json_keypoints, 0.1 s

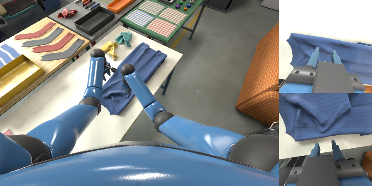R 515 57 910, 0 -1 -100, 82 -57 0, 41. L 639 240 909, 6 2 -100, 82 -57 4, 42. Base. Head 0 62. Camera 98 -1 1666, 47 0 -88, 0 -100 0
{"right": {"points": [514.7, 58.4, 1029.5, 489.5, 74.6, 909.4, 539.6, 39.7, 909.7]}, "left": {"points": [631.1, 237.2, 1028.9, 664.0, 222.5, 910.3, 613.2, 257.7, 908.0]}, "base": [0.0, 0.0, 0.000], "head": [0.000, 1.079]}

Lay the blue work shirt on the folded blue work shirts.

{"right": {"points": [481.6, 86.5, 1027.2, 456.5, 104.1, 906.6, 510.7, 66.3, 907.8]}, "left": {"points": [598.4, 261.7, 1026.5, 632.9, 243.6, 908.3, 578.8, 281.2, 905.2]}, "base": [-0.4, 0.3, 0.000]}
